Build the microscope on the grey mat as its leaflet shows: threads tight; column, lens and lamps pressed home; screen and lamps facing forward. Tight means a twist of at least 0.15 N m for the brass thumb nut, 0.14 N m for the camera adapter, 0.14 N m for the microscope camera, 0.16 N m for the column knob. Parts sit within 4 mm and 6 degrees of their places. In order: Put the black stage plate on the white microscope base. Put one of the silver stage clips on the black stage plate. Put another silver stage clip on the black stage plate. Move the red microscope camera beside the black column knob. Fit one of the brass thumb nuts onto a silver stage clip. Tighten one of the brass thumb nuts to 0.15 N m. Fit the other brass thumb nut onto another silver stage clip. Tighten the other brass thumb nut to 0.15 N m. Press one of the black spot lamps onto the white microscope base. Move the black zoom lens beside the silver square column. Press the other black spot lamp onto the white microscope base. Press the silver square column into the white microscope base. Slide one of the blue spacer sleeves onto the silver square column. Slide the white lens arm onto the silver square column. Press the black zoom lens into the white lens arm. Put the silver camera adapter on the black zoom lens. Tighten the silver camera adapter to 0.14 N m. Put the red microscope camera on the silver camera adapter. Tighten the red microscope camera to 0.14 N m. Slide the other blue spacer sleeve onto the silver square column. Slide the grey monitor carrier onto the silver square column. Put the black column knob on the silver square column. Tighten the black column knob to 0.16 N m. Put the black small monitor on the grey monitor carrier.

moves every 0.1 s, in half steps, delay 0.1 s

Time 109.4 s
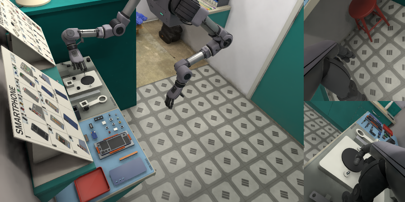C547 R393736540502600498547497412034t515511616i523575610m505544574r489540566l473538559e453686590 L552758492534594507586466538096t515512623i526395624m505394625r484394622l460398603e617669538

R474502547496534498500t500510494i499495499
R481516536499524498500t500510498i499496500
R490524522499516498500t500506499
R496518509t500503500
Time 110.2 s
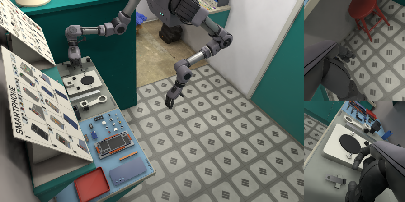C547 R388739550503600495525495403014t515526608i523565610m505544574r489540566l473538559e453688600 L552758492534594507586466538096t515512623i526395624m505394625r484394622l460398603e617669538

R499520498501500502500t500502500i500499500
R501536497i500498499
R502542499i500502500
R500538500i500499500
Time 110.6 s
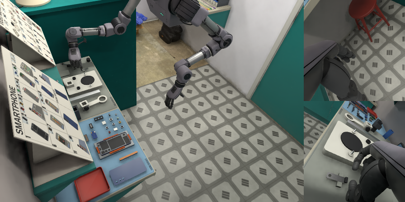C547 R388744549503600496525495403012t515527608i522564609m505544574r489540566l473538559e453688598 L552758492534594507586466538096t515512623i526395624m505394625r484394622l460398603e617669538

R499530498499500503500t500504500i500496501
R501522497t500504500
R503512501t500504500i500495500
Rt500503500i500495500
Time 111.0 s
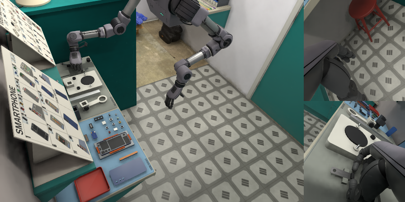C547 R388750549502600495525495403006t516531608i522560610m505544574r489540566l473538559e453688598 L552758492534594507586466538096t515512623i526395624m505394625r484394622l460398603e617669538

Ri500495500
Rt500503500i500495500
Rt500500499i500498498
Rt501504497i500496496m500500498r500500498l500500498
